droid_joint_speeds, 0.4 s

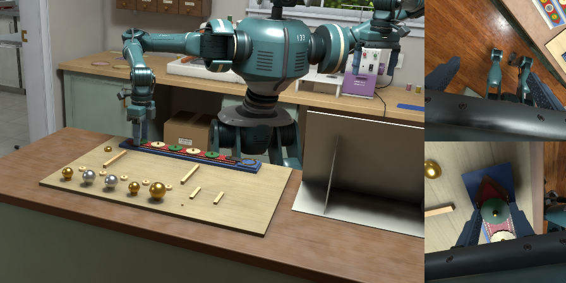R joints 95 129 -111 130 -104 79 -54, 167 -484 43, 0 0 -100, -85 53 0, 46. L joints -33 133 59 113 129 -90 56, 363 204 322, 0 0 -100, 0 -100 0, 110. Torso joints 381. Base. Camera 1588 -613 581, -90 24 -35, 23 97 6

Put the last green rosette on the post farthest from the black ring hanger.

[-0.01, 0.00, 0.01, 0.00, 0.00, 0.01, 0.01, 0.49, 0.00, 0.00, 0.00, 0.00, 0.00, 0.00, 0.00, 0.00, 0.000, 0.000, 0.000, 0.000]
